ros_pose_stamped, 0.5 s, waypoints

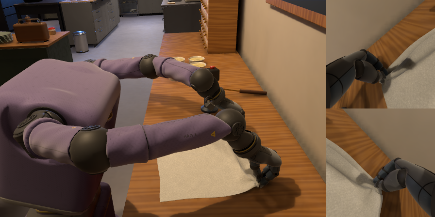R 726 -334 16, 0 1 -100, 99 13 0, 0, tips 18 35 106, 26 41 107, 7 41 107. L 690 -96 15, 0 -1 -100, -99 -13 0, 0, tips 17 -37 106, 26 -39 106, 7 -39 106. Camera 531 -905 509, -7 89 -45, 100 5 -6
right_pose: {position: {x: 0.7256, y: -0.3341, z: 0.0157}, orientation: {x: -0.660, y: -0.751, z: -0.004, w: 0.001}}
right_gripper: {position: 0.0000}
right_thumb: {thumb_x: 0.0176, thumb_y: 0.0353, thumb_z: 0.1061}
right_index: {index_x: 0.0263, index_y: 0.0409, index_z: 0.1066}
right_middle: {middle_x: 0.0072, middle_y: 0.0410, middle_z: 0.1066}
left_pose: {position: {x: 0.6896, y: -0.0960, z: 0.0152}, orientation: {x: 0.752, y: -0.660, z: 0.002, w: 0.002}}
left_gripper: {position: 0.0000}
left_thumb: {thumb_x: 0.0167, thumb_y: -0.0369, thumb_z: 0.1055}
left_index: {index_x: 0.0263, index_y: -0.0394, index_z: 0.1061}
left_middle: {middle_x: 0.0072, middle_y: -0.0394, middle_z: 0.1061}

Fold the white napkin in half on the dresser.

right_pose: {position: {x: 0.7210, y: -0.3318, z: 0.0175}, orientation: {x: -0.659, y: -0.752, z: -0.001, w: 0.004}}
right_thumb: {thumb_x: 0.0208, thumb_y: 0.0661, thumb_z: 0.0897}
right_index: {index_x: 0.0263, index_y: 0.0213, index_z: 0.0931}
right_middle: {middle_x: 0.0072, middle_y: 0.0294, middle_z: 0.1001}
left_pose: {position: {x: 0.6867, y: -0.0999, z: 0.0183}, orientation: {x: 0.751, y: -0.660, z: 0.001, w: 0.003}}
left_thumb: {thumb_x: 0.0209, thumb_y: -0.0654, thumb_z: 0.0904}
left_index: {index_x: 0.0263, index_y: -0.0211, index_z: 0.0931}
left_middle: {middle_x: 0.0072, middle_y: -0.0298, middle_z: 0.1004}
